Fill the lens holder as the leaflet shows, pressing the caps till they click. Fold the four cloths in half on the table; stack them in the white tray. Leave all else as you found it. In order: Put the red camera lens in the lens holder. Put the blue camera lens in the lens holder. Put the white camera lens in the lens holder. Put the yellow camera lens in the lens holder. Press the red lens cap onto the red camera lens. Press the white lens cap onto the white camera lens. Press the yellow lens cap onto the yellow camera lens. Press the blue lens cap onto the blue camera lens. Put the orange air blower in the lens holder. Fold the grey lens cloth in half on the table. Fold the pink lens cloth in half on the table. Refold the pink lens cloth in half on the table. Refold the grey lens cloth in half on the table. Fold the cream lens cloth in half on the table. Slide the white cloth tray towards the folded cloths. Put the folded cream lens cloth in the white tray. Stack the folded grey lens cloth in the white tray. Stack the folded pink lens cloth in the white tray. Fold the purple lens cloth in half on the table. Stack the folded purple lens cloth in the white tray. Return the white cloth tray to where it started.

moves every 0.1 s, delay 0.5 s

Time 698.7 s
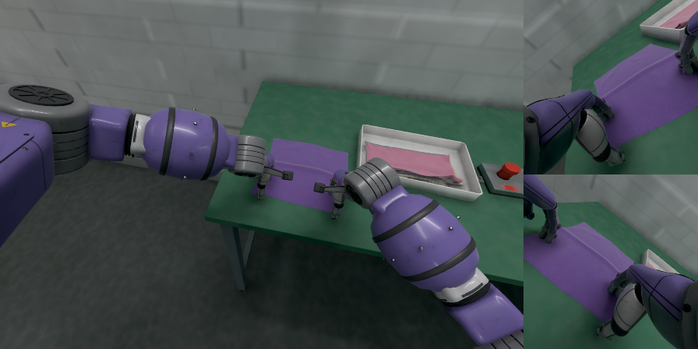C550 R546630334498600494522506597060t515509625i524584625m506585625r490540566e579590248 L500630349499600494479494403060t515491625i524415625m506415625r490460566e429548309 E512550

R496503481m500492500 L495504477m500511500
R496504482 L495505477m500512500e495501498
R496504481m499492500 L495504476m500512500
R496503480m499492500 L495504476m500512500
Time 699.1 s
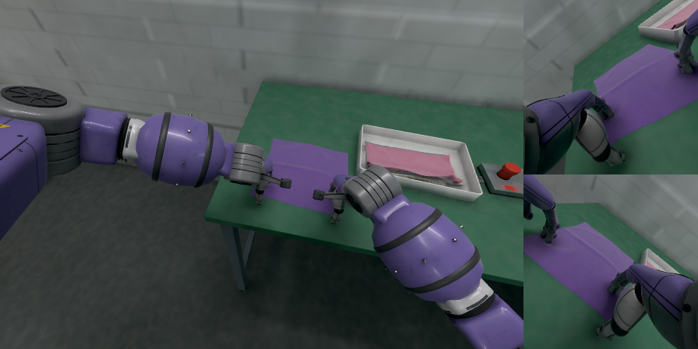C550 R545630329498600495522506597062t515509625i524584625m507589625r490540566e581592243 L498630343499600495478495402064t515491625i524415625m506408625r490460566e426548308 E512550

R496503480 L495504476m499511499
R496503481m500493500e505500490 L495504476
R496503481m500494500 L495504476
R497503483 L495503479m500504500
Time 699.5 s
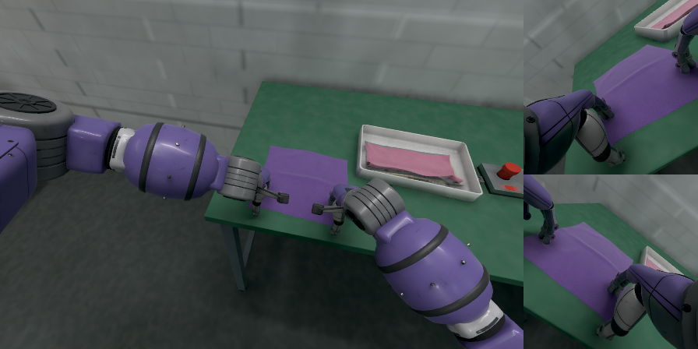C550 R544630322498600495522505597061t515509625i524584625m507587625r490540566e582593238 L497630335499600495478495402062t515491625i524416625m507411625r490460566e423549307 E512550

R498503489 L496503487i500506501m500497501
Li499508501m500494501
Rm500496500 Li499509501m500493501
Li499510500m501493500
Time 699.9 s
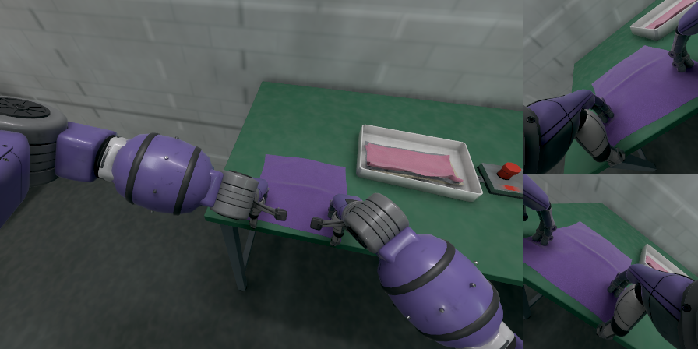C550 R542630315498600495522505597059t515509625i524584625m506583625r490540566e584593233 L495630326499600495479495402059t515491625i524412625m506421625r490460566e420551305 E512550

Li499511500m501494500
Rm500497500 Li499511500m501494500
Li499510500
Li499510500m500496501
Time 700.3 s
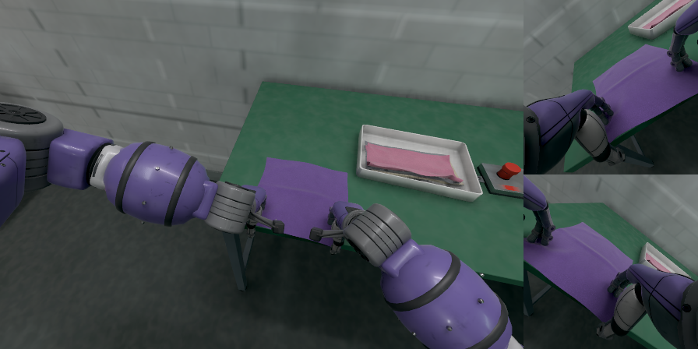C550 R541630312498600495522506597059t515509625i524584625m506583625r490540566e584594232 L494630322499600495479494402061t515491625i524410625m506421625r490460566e419551304 E512550

hold
Rm500498500
Li500508499
hold
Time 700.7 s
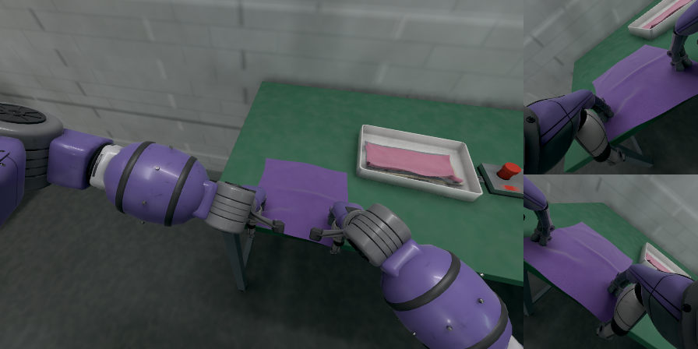C550 R541630312498600495522506597059t515509625i524584625m506583625r490540566e584594232 L494630322499600494479494402061t515491625i524414625m507415625r490460566e419551304 E512550

Lm499498501
Rm500498501 Li500502500
Li500501500m499499501
Li500499500
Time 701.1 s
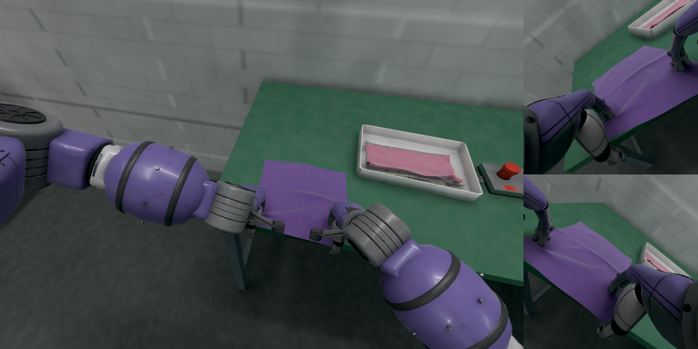C550 R541630312498600494522506597059t515509625i524584625m506583625r490540566e584594232 L494630322499600494479494402060t515491625i523417626m507415625r490460566e419551305 E512550

Li500499500
L498504496i500498501m500500501
Rm501499500 L497504494i500498501
R499503498 L497503492i500498500e500499500
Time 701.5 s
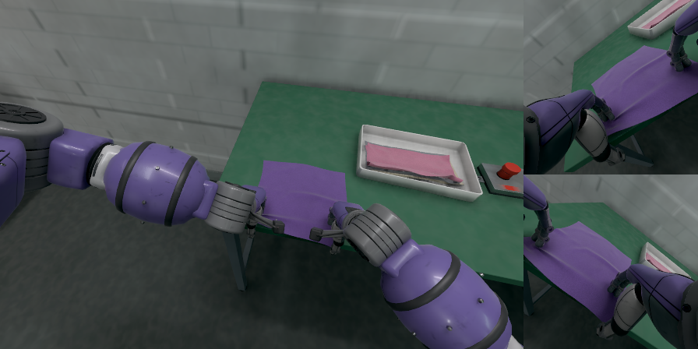C550 R541630312498600495522506597059t515509625i524584625m506584625r490540566e584594232 L494630322499600494478494403058t515491625i524421625m506414625r490460566e419551305 E512550

R499503497 L497504490i500499500m499503501
Rm500499501 L497504490i500499500m499505501
L497504490m499507500
R499503497 L497505489m500509500
R499503497 L498505489m500510500
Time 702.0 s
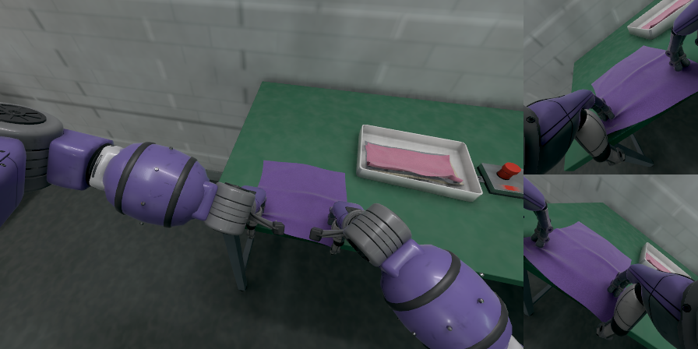C550 R541630312498600494522506597059t515509625i524584625m506584625r490540566e584594232 L494630321499600495478495403061t515491625i524417626m507411625r490460566e419551304 E512550

L498505491i500502500m500511500
Lm500511499
Rm500497500 Lm500512499
Lm500511499
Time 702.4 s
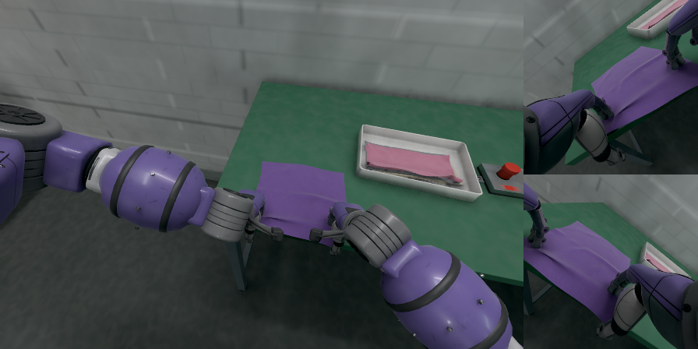C550 R541630311498600495522506597060t515509625i524584625m507585625r490540566e584594232 L493630318499600495478495402064t515491625i524415626m506410626r490460566e419552304 E512550

Li499503499
Lm500500499
Rm500496500 Lm500494501
Li500506501m500493501
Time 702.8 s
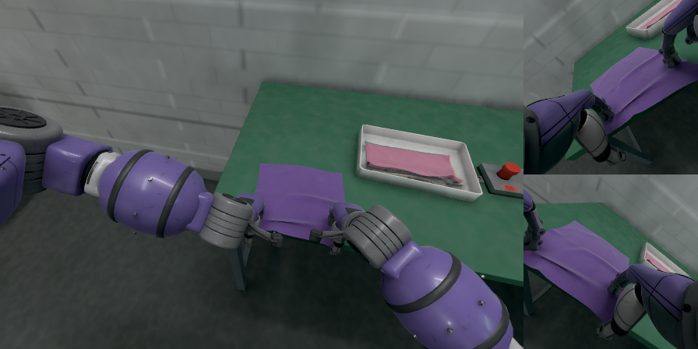C550 R541630311498600495522506597060t515509625i524584625m507585626r490540566e584594232 L493630316499600495478495402061t515491625i524415626m506414625r490460566e418552304 E512550

Li500506501
Rt500497500i500502500m500498500 L499503498t500501500i500506501m500492501
R499499497 L499499499t500502500i500504501m500491501
R498494495m500499500 L499494499i499504500m501491500
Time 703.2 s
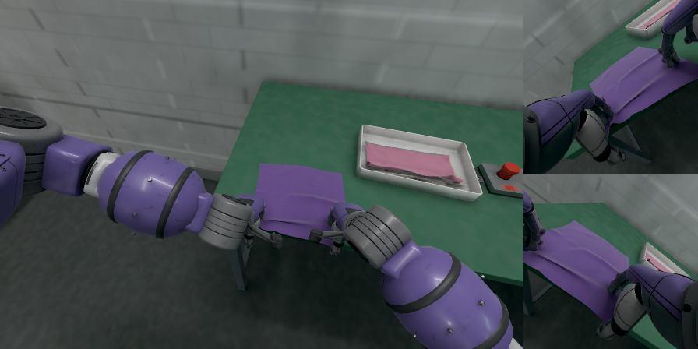C550 R541630311498600495522506597060t515509625i524584625m506586625r490540566e584594232 L493630316499600495478494403058t515491625i524413625m506422624r490460566e418552304 E512550

R499494495504500499500i500501500 L500495500504499499500t500502500m501493500
R500498495511500497500m500502500 L500500499511500498500i500499500m500500499e502507498
R500504494515500497500m500502500 L501504497515500497500i500497500m500503500
R499505494516500497500m500502500 L501504497516500497500i501497500
